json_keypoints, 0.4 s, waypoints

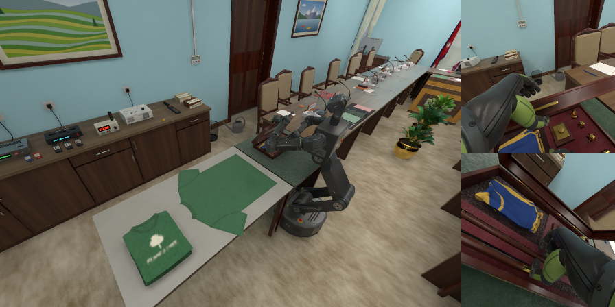R 404 -46 17, 0 1 -100, 99 -12 0, 12, tips 17 28 106, 18 66 108, 6 44 74, -10 41 65, -21 40 59. L 497 -49 255, 18 -54 -82, -96 8 -26, 58, tips 15 -10 124, 21 -83 125, 4 -84 125, -12 -84 122, -28 -86 109. Base. Camera -265 1481 1147, 52 -59 -62, -73 -68 4
{"right": {"points": [403.1, -47.6, 137.5, 387.9, -44.6, 17.4, 419.5, -48.3, 17.5], "thumb": [17.4, 28.1, 106.5], "index": [17.7, 66.1, 107.7], "middle": [6.5, 43.6, 74.1], "ring": [-9.5, 41.0, 65.2], "little": [-21.3, 39.6, 59.3]}, "left": {"points": [476.2, 15.5, 353.5, 459.5, -46.3, 244.7, 535.0, -52.5, 264.9], "thumb": [15.1, -10.2, 124.0], "index": [21.3, -83.3, 125.3], "middle": [4.2, -83.8, 125.4], "ring": [-12.3, -83.8, 121.7], "little": [-27.7, -86.2, 108.8]}, "base": [0.0, 0.0, 0.000]}

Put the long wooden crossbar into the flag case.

{"right": {"points": [403.4, -62.1, 171.8, 387.9, -59.0, 51.8, 420.0, -62.8, 51.9], "thumb": [17.3, 28.0, 107.0], "middle": [6.5, 43.8, 73.6], "ring": [-9.6, 40.2, 65.3], "little": [-21.6, 38.9, 59.7]}, "left": {"points": [476.1, 15.5, 353.8, 460.3, -46.4, 245.2, 533.9, -52.4, 264.9], "thumb": [15.6, -11.9, 124.3], "index": [21.2, -82.9, 125.3], "middle": [4.2, -83.7, 125.3], "ring": [-12.3, -83.9, 121.7]}}
